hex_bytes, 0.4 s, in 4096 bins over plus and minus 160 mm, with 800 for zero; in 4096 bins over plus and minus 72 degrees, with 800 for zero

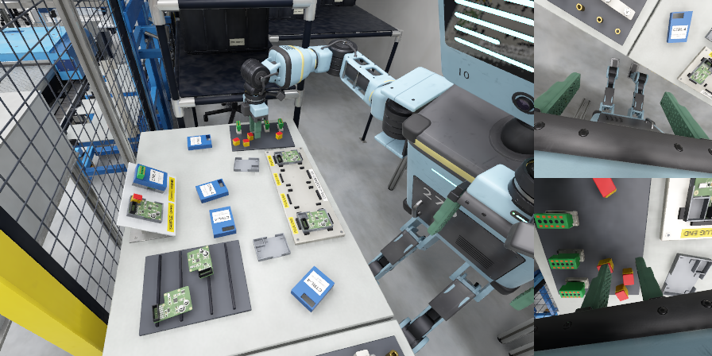R -23 566 808, 0 100 -1, 39 -1 -92, 34. L 291 327 186, 0 100 0, -49 0 87, 110. Base. Camera 624, 2 70 71, 100 -3 0

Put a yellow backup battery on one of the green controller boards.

7AA6D48587FD80D7D7B05800800800800800800000800800800
